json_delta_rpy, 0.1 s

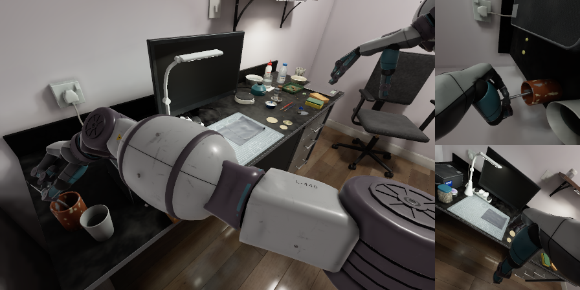R 599 47 330, 0 0 -100, 100 0 0, 119, tips 21 -14 152, 30 130 154, 6 130 155. L 970 850 140, -1 77 -64, -100 -1 0, 0, tips 24 -46 133, 28 -67 136, 9 -55 81. Camera 499 785 530, 53 -59 -61, -71 -70 6

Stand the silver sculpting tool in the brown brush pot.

{"left": {"position": {"x": 0.4, "y": -1.5, "z": -6.6}, "rotation": {"roll": 0.0, "pitch": 0.0, "yaw": -0.2}}}
